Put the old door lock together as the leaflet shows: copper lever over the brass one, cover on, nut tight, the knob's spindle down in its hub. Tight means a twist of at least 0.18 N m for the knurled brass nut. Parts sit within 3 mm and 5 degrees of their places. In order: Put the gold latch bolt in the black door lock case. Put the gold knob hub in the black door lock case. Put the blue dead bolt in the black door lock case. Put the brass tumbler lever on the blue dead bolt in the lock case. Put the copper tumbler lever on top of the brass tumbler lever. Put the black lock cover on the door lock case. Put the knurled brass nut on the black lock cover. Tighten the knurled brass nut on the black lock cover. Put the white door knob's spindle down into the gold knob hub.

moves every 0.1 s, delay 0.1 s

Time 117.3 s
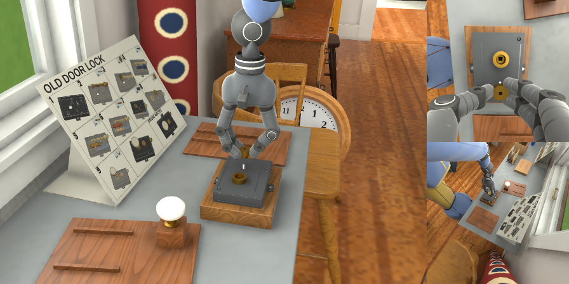C528 R518614459500600500404500529013t500483676i515518677m485518678e555471546

hold
R500505499
R499511500
R499511500
R500507499
R501504499
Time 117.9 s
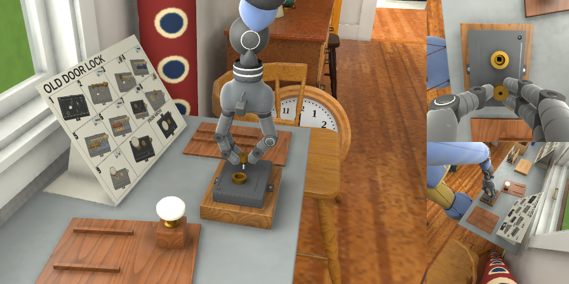C528 R517619459500600501404500529013t500483676i515518677m485518678e553474545

R502503499
R502505499
R501505499500503500500e497504500
R501505499500520500500t500524489i500479491e496508502
R501505499500539500500e495513505
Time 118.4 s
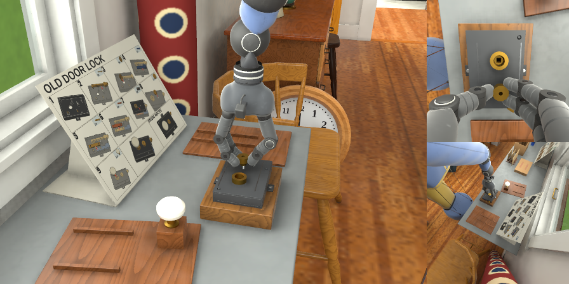C528 R517619459500600500406499534013t500483675i515518677m485518677e553474545

R500505499500548500500e494516507
R500505499500551499500e494517507
R500505499500550499500e494517507
R499505499500551500500e494516507
R498500499500551500500e496513508
